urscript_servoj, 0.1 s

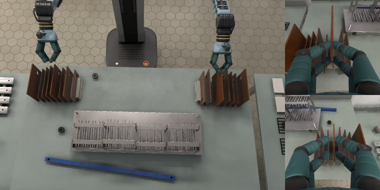R joints -1 31 14 135 28 -81 104, 506 -335 228, 82 -3 -58, -3 -100 0, 11, tips 19 -14 131, 19 14 131, -19 14 131, -19 -14 131. L joints -8 51 20 109 52 -55 91, 549 463 186, 82 -1 -58, -2 -100 -2, 0, tips 19 6 130, 19 -9 130, -19 -7 131, -19 7 130. Torso joints 755. Base. Camera 1012 101 1243, -31 0 -95, 0 100 -1
servoj([-0.0093, 0.5355, 0.2427, 2.3619, 0.4822, -1.4096, 1.8173]) # right
rq_move(230) # right
set_thumb([0.019, -0.014, 0.131]) # right
set_index([0.019, 0.014, 0.131]) # right
set_middle([-0.019, 0.014, 0.131]) # right
set_ring([-0.019, -0.014, 0.131]) # right
servoj([-0.1324, 0.8908, 0.3546, 1.9028, 0.9155, -0.9580, 1.5952]) # left
rq_move(255) # left
set_thumb([0.019, 0.006, 0.130]) # left
set_index([0.019, -0.009, 0.130]) # left
set_middle([-0.019, -0.007, 0.131]) # left
set_ring([-0.019, 0.007, 0.130]) # left
set_torso([0.755])
set_base([0.000, 0.000, 0.0000])

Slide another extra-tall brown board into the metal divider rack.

servoj([-0.1346, 0.4889, 0.2247, 2.3349, 0.4169, -1.2614, 1.7923]) # right
rq_move(228) # right
servoj([0.1313, 0.9983, 0.2145, 1.8567, 0.9462, -1.0708, 1.6854]) # left
set_thumb([0.019, -0.018, 0.114]) # left
set_index([0.019, 0.027, 0.103]) # left
set_middle([-0.019, 0.028, 0.103]) # left
set_ring([-0.019, -0.028, 0.103]) # left
